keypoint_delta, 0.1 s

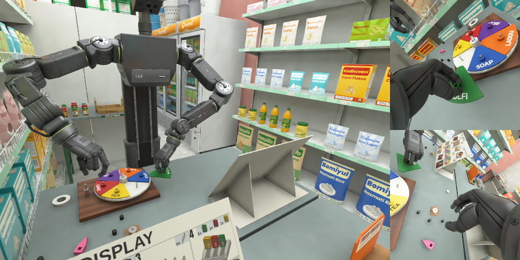R -284 310 508, 0 100 0, 100 0 2, 31, tips 12 17 105, 20 61 106, 5 61 106, -8 34 56, -18 33 50. L -127 442 764, 0 100 1, 64 0 77, 9, tips 12 -28 104, 20 -45 105, 5 -52 105, -9 -36 48, -18 -35 44. Base. Camera 540, 1 32 95, 100 -3 0

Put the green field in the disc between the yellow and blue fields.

R500500500495500500504500500t500500500i500500500m500500500r500499500l501500500 L452488468500500488502500512t500494498i499502499m500503499r500500500l500500500 B500500500
